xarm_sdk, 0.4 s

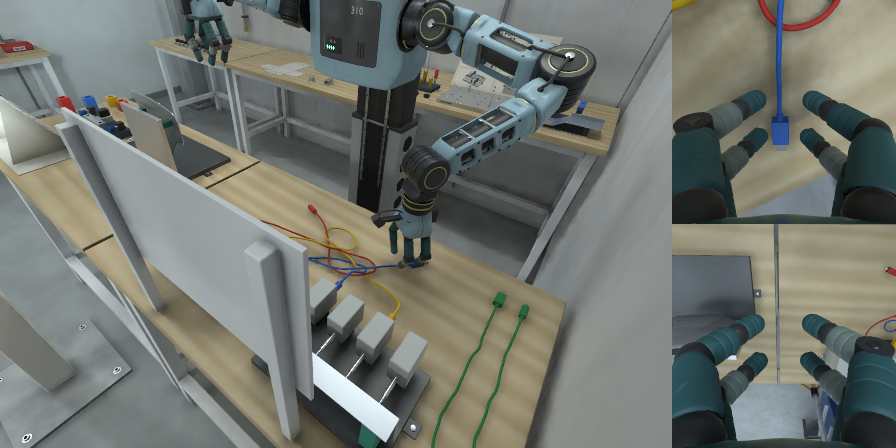R 397 -198 1149, 0 0 -100, -8 100 0, 29, tips 19 -23 131, 19 22 131, -19 23 131, -19 -23 131. L 362 396 836, 0 0 -100, -59 -81 1, 28, tips 19 22 131, 19 -22 131, -19 -22 131, -19 22 131. Base. Camera 872 618 1360, -59 -50 -64, -66 75 2
right.set_servo_cartesian([397.3, -198.4, 1148.7, 180.0, 0.1, -175.6])
right.set_gripper_position(221)
right.move_thumb(18.9, -22.9, 130.7)
right.move_index(18.6, 22.3, 131.2)
right.move_middle(-18.6, 22.5, 130.9)
right.move_ring(-18.6, -22.9, 130.9)
left.set_servo_cartesian([362.5, 395.6, 835.9, 179.7, 0.1, -35.9])
left.set_gripper_position(213)
left.move_thumb(18.5, 22.3, 130.9)
left.move_index(18.6, -21.9, 130.9)
left.move_middle(-18.6, -22.3, 131.0)
left.move_ring(-18.6, 22.5, 130.9)
base.move(0.0, 0.0, 0.0)

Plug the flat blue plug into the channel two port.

right.set_servo_cartesian([397.4, -198.5, 1148.6, 180.0, 0.1, -175.6])
right.set_gripper_position(223)
right.move_index(18.6, 22.8, 130.7)
right.move_middle(-18.6, 22.4, 130.9)
right.move_ring(-18.6, -23.0, 130.8)
left.set_servo_cartesian([362.4, 399.0, 816.6, 179.9, 0.0, -34.5])
left.set_gripper_position(210)
left.move_thumb(18.5, 22.5, 130.9)
left.move_index(18.6, -22.1, 131.0)
left.move_middle(-18.6, -22.4, 131.0)
left.move_ring(-18.6, 22.5, 131.2)
base.move(-0.1, 0.0, 0.0)
